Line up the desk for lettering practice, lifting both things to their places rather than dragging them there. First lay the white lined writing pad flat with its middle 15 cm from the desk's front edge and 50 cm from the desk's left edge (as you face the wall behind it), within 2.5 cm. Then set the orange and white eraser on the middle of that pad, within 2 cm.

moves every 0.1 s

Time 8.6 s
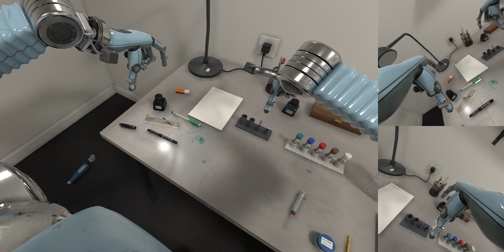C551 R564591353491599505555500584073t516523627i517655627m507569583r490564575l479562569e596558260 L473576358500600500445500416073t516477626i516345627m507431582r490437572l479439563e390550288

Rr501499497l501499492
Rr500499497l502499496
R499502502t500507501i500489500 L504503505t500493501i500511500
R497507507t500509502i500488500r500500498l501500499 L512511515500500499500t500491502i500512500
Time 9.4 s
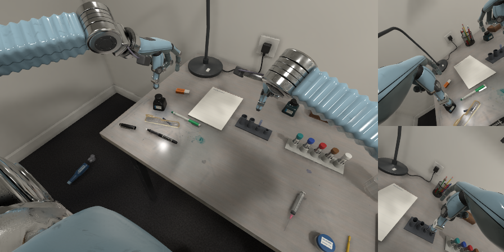C551 R561598360491599505555500584054t516534629i517639627m507569582r491563573l480561563e590560264 L485588373502600497445499416054t516466629i516361627m507431582r490437572l479439563e397542301

R492517516 L527525533500500497500e525527528
R491516517t500503499 L529527533500500497500t500496499
R492517517t500503500 L529528534500500497500
R493516517t500505500 L529528534500500497500t500495500
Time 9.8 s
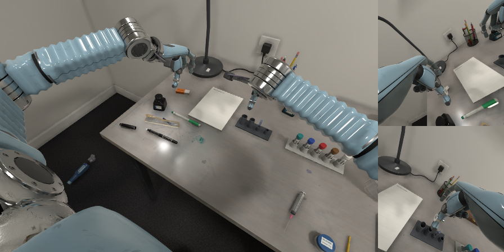C551 R557606368491599505555500584049t516537627i517637627m507569582r491563573l480561563e583563268 L497599388506600495445499417049t516463627i516363627m507431582r490437572l479439563e410556313

R493517516t500502500i500497500m500500499r500500498l500500499 L529530532t500499500i500504500m500500499r500500499
R492520515t500502500i499500500r500500499l501500500 L527532529500500498500t500498500i499500500
R492523514 L523534524i500499500
R492526512l501500500 L520534518501500498500
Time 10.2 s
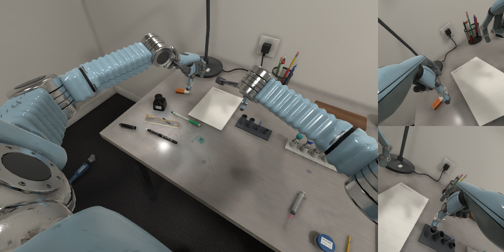C551 R554615374491599505555500584046t517540627i516637627m507569581r491563572l480561563e574566272 L508614400508599494445499417046t516460627i516363627m507431581r491437572l479439563e426568320

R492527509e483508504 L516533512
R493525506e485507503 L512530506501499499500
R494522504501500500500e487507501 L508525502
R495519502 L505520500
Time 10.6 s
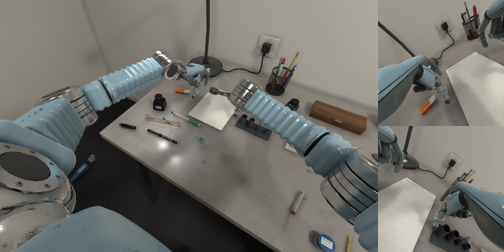C551 R551626377491599506555500584046t517541627i516637627m507569581r491563572l480561562e567569274 L513626402509599494445500416046t516459627i516363627m507431581r491437572l479439563e433575321

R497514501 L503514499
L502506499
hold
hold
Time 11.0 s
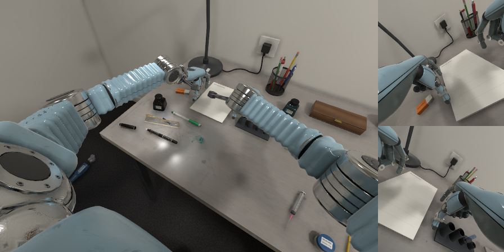C551 R550628378491599506555499584046t517541627i516637627m507569581r491563572l480561562e565570274 L513628402509599495445501416046t516459627i516363627m507431581r491437572l479439563e435577320

L500500500
hold
hold
R500500508 L500499508
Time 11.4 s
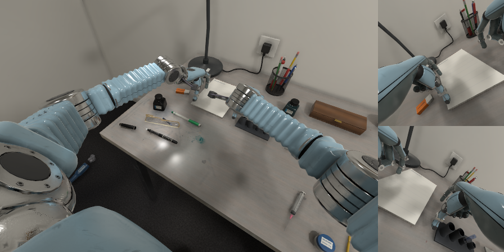C551 R551628378491599506555499584046t517541627i516637627m507569581r491563572l480561562e565570274 L513628403509599495445501416046t516459627i516363627m507431581r491437572l479439563e435577320

R500500517 L499499517
R499500521 L500500521
R499500520e463483514 L500500520
R499499517e458482511 L501499517
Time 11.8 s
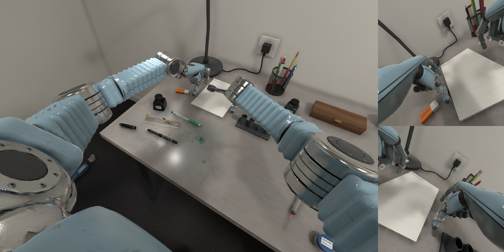C551 R550629387491599506555500584046t517541627i516637627m507569581r491563572l480561562e552565279 L513628411509599494445500416046t516459627i516363627m507431581r491437572l479439563e441575323

R500497511501500500500e460486508 L501499513
R500498505e475493503 L501500506
Re490498501
hold
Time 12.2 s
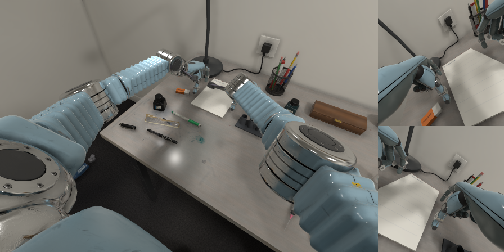C551 R550628389491599506555500584046t517541627i516637627m507569581r491563572l480561562e541561281 L513628414509599495445501416046t516459627i516363627m507431581r491437572l479439563e445574325

hold
R499500499
R500502498e501502499 L499502500
R501504498e501502499 L499504501
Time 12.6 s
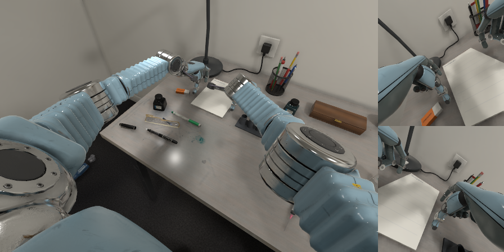C551 R550629388491599506555500584046t517541627i516637627m507569581r491563572l480561562e542562281 L513629414509599495445501416046t516459627i516363627m507431581r491437572l479439563e445574325

Re501501499 L500504501
L500503500
L500502500
hold
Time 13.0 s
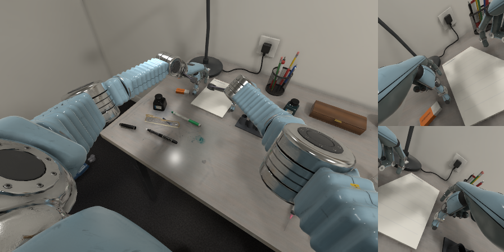C551 R550629388491599506555500584046t517541627i516637627m507569581r491563572l480561562e542562281 L513631415509599495445501416046t516459627i516363627m507431581r491437572l479439563e446575325

hold
hold
hold
L500499499
hold
L500499499
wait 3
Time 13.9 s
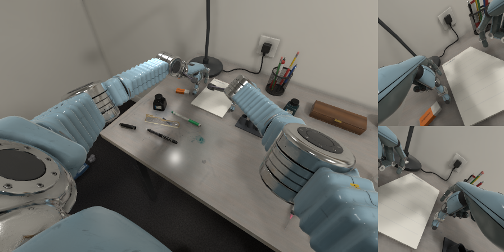C551 R550629388491599506555500584046t517541627i516637627m507569581r491563572l480561562e541562281 L513630414509599495445501416046t516459627i516363627m507431581r491437572l479439563e445575325

R499500498 L499499498
R498501496 L498500496
R498501495 L497500495
R498501495 L497500495
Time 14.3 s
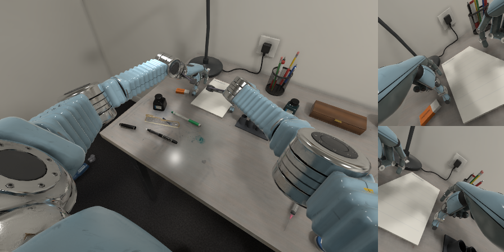C551 R549630387491599507555499584046t517541627i516637627m507569581r491563572l480561562e547564280 L512631413509599495445501416046t516459627i516363627m507431581r491437572l479439563e443575324

R497501496500500500500e508499500 L496501495
R498502496e506497500 L497501494
R497501496e506498500 L497500495
R498501495e507499501 L498501495
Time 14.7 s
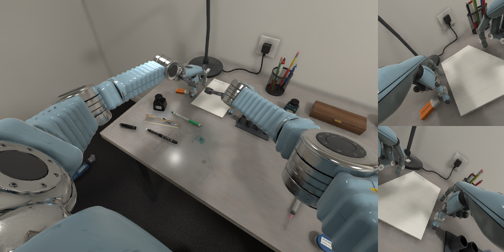C551 R549631386491599507555499584046t517541627i516637627m507569581r491563572l480561562e551564280 L511631411509599495445501416046t516459627i516363627m507431581r491437572l479439563e441576323

R497501496e506499500 L497501495
R497501496e505499500 L497500495
R499502497e503498501 L498501497
R501502498500500499500 L500503498
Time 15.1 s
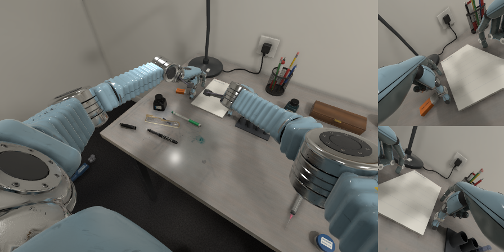C551 R548632384492599507555499584046t517541627i516637627m507569581r491563572l480561562e553563280 L510632409509599495445501416046t516459627i516363627m507431581r491437572l479439563e439576322

R500503500 L501504499
R499503500 L500503500
R500503499 L500503499
R500504500 L500504499
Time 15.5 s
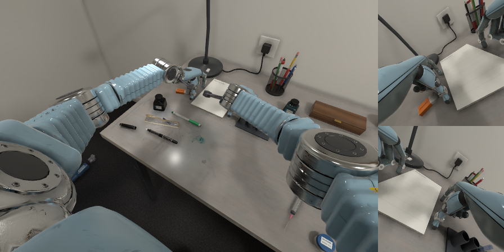C551 R548633384492599507555499584046t516541627i516637627m507569581r491563572l480561562e551564280 L510633409510599495445501416046t516459627i516363627m507431581r491437572l479439563e439577322

R500500500i501500500 L500500500
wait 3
Rt499500500
hold
L500500499
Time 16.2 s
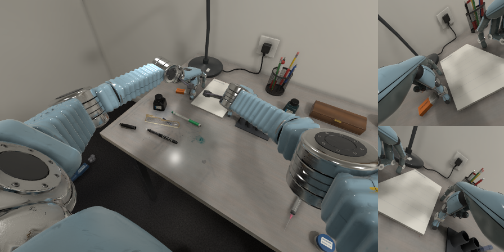C551 R548633384492599506555499584046t516541627i517637627m507569581r491563572l480561562e551564280 L510633409509599495445501416046t516459627i516363627m507431581r491437572l479439563e439577322

R498500501 L503500497
R495500503 L505501496
R493500504i499500500 L506501496
R494501503 L505500497
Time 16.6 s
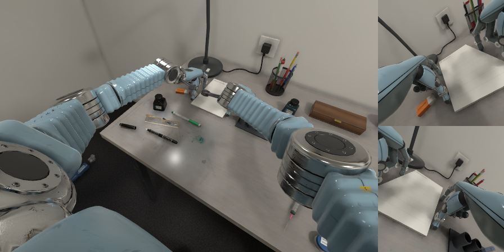C551 R546633385492599506555499584046t515541627i516637627m507569581r491563572l480561562e547564280 L512633408509599495445501416046t516459627i516363627m507431581r491437572l479439563e439577322

R497501502500500500500t501500500 L505500497
R498500502501500501500 L504500497499500499500
R499499501504500506500i501500500 L502499498496500495500
R500497500507500511500 L501497499493501490500i500501501
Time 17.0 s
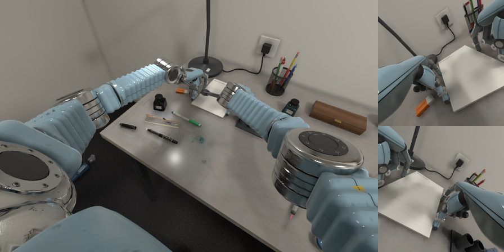C551 R546633386489599508555499584046t514540627i515637627m507569581r491563572l480561562e548564280 L512633408512599493446500416046t515459627i516362627m507431581r491437572l479439563e440577322

R500494499508500513500t503501500 L501494499492501487500
R499492499509499514500 L501491499491500486500t502501500
R499489499509499514500 L501489499491500486500
R499489498508500513500t504500501i501501501 L502489499492500487500i502501500
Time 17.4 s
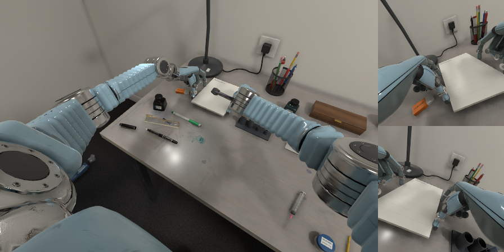C551 R546630386471594520554499584046t515541627i516637627m507569581r491563572l480561562e564566276 L512629408530593481446500416046t515459627i514362628m507431581r491437572l479439563e439577321

R497492499506500509500t504500500 L503493499495501491500t503501500i503501500
L504496498498501496500
Li503501500
Rt504500500
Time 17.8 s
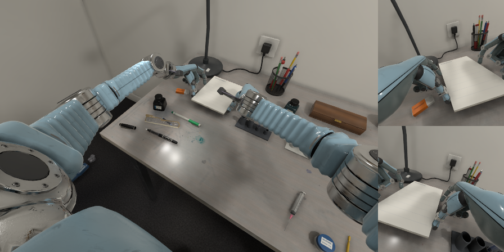C551 R546628385465590524555499584046t515541627i516637628m507569581r491563572l480561562e568567274 L511628408536590476446500416046t516459627i515362627m507431581r491437572l479439563e440578322

R495497501 L505498496i503502500
R495493497e505495500 L505495492
R495488492e513493497 L505490488
R497482485i501500499e522492493 L507483481i503502501
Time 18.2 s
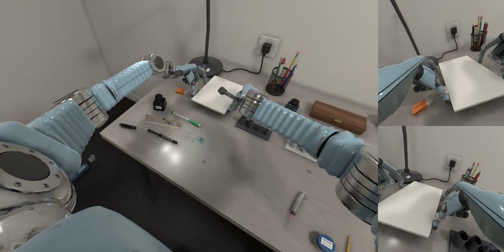C551 R547626383465590524555499584046t516541627i516638628m507569581r491563572l480561562e572566273 L511626406536590477446500416046t516459627i516363627m507431581r491437572l479439563e438577321

R498478478 L508480474
R499476470 L509477466i503502501
R500477463 L509477458
R502481458 L510482453
